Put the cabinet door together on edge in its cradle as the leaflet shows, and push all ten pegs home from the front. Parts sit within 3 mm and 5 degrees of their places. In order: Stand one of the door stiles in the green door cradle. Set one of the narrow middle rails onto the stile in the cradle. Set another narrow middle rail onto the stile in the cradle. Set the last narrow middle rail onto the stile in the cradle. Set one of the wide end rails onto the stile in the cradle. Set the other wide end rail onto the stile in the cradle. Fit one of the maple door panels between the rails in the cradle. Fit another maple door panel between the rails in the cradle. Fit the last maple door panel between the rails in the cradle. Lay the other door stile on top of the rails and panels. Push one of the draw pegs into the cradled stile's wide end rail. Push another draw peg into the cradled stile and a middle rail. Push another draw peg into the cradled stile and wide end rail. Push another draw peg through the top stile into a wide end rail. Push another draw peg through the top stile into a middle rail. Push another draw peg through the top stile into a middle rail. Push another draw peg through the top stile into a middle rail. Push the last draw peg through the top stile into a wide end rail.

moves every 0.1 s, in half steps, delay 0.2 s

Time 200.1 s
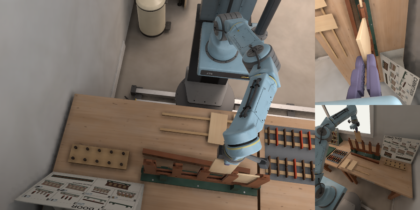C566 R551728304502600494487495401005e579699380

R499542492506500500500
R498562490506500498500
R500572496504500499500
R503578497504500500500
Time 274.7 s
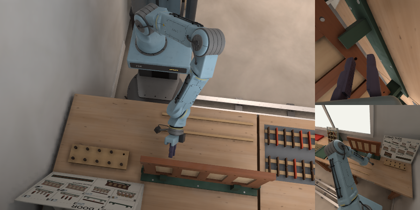C566 R505805330489560421538576552022e529702403

R423502518532510482500
R421500517534512483500
R421500512533512486500
R424500509531512486500
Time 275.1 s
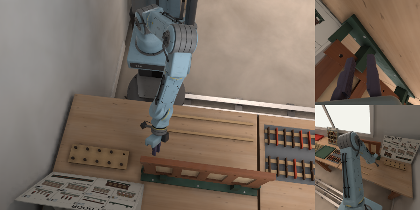C566 R488805333492578438551557565022e503692399

R424500507532514488500
R421498506533516490500
R422498503531516491500
R420498502531516491500
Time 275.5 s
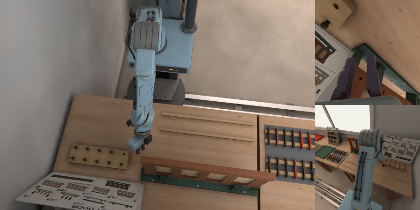C566 R471804335494591459562535570022e475690399

R422498502533516490500
R423498501533518492500
R426502502531516493500
R435508503528514494500
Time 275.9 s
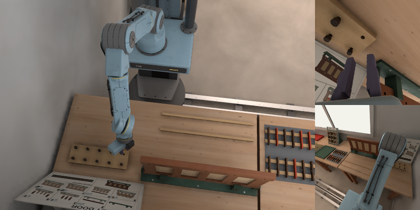C566 R454804335497598482572515567022e456695399

R454518502518510497500
R479528501510506498500
R496522501
hold
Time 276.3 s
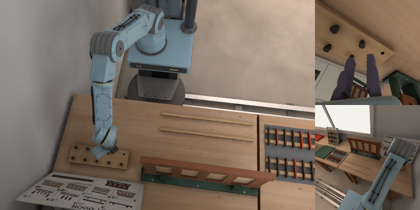C566 R442806335499600499578501562022e450703396

hold
hold
R500500500
hold
hold
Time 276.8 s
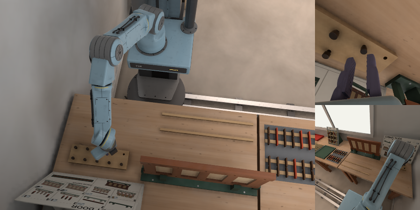C566 R441808335500600500579500562022e449704396

R502500499
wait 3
R501518502
R502536506502502499500
R499530503
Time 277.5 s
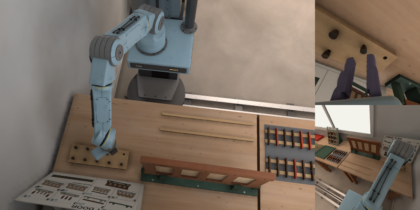C566 R442808335500600500579500562022e449704395

R497512497
hold
hold
R500500500500500500479
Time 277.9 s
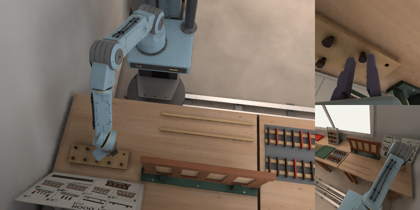C566 R441814335500600501579500561022e449707394

hold
hold
hold
hold
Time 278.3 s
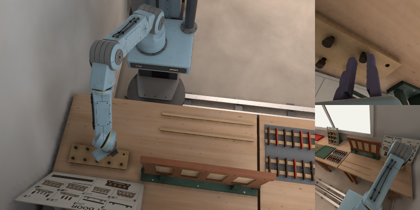C566 R441814335500600501579500561012e449707393

hold
R500496500
R500476500
R499456498
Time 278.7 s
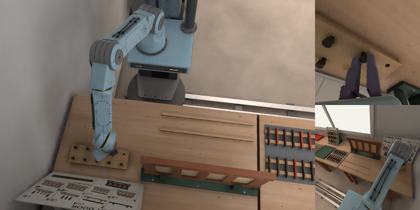C566 R441814335500600501579500561011e449707394

R500450500
R500458500
R500478500
hold
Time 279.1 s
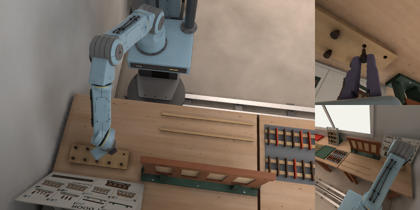C566 R441805335500600501579500561011e450701397

hold
hold
R521500505491496499500
R545500507482492498500
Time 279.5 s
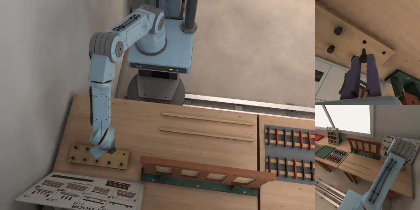C566 R441803335500600501579500561011e450701397

R562500511478488500500
R573502511474486499500
R584502513470486499500
R590500513468484499500
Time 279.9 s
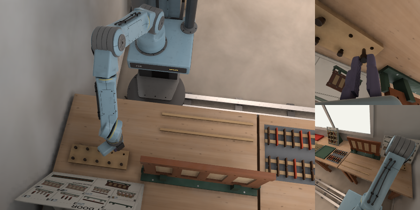C566 R454804337501599485574509567011e454694401

R596502511466482500500
R595502509467484502500
R595500509467484502500
R596500507465484504500
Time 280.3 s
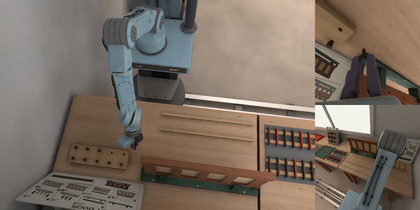C566 R474804340505592462566526571011e468688402

R593500504466484506500
R596498500467486508500
R595500497465486509500
R594500495466488511500
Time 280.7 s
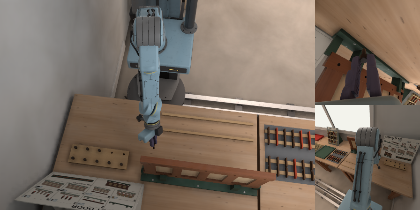C566 R495804342507580441556546569011e493688401

R593500491466488513500e607532505
R594500488465490515500e605538508
R590500483466492517500e607544513
R590500479467494519500
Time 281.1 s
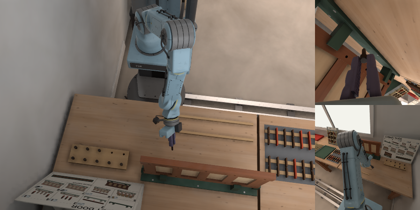C566 R515804340507564423546566559011e517694403

R586498474469496520500
R582498469470500522500
R577498467469502525500
R575498466470502524500
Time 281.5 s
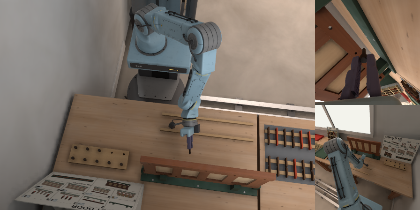C566 R534804335502544410533584542011e540705409

R574498464470504524500
R573498462470504524500e571578531
R574498464471504526500e559580527
R571498461471504526500e551586522
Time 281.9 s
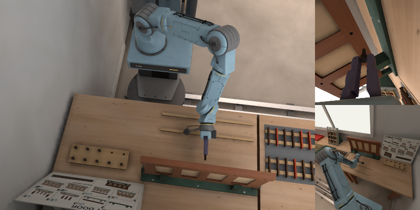C566 R550803328494523403518596522011e558720416

R565500457474504522500e533580509
R553500448479504518500
R528500449486502509500
R509500460493500505500
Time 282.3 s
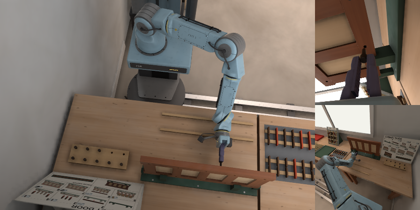C566 R564803319488503401502600503011e565737419

R498500477
hold
hold
hold
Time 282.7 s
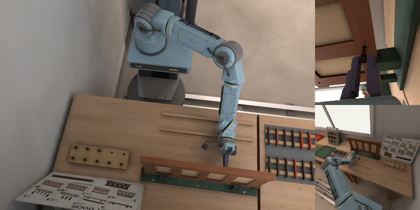C566 R565802313488500401500600500011e564741416

R500500494503500497500
R500500489507500495500
R499500485507500495500
R501500485
R499500479
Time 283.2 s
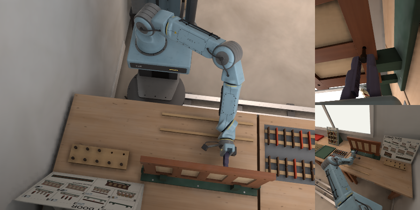C566 R565802312488503401502600503011e562740414

R495500476
R495502474
R497502480
R498502488
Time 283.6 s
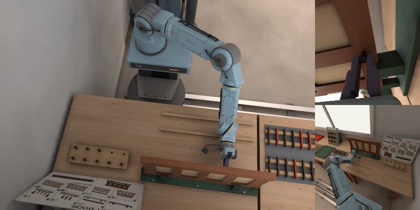C566 R565802307488504401502600503011e560742411

hold
hold
hold
R499502496502500499514
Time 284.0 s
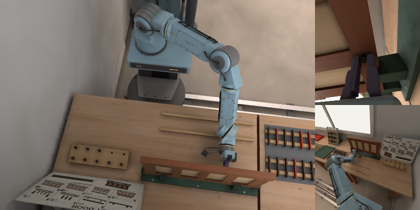C566 R564802305488503401502600503011e560742411

R499502496502500499510
hold
R500498500
hold
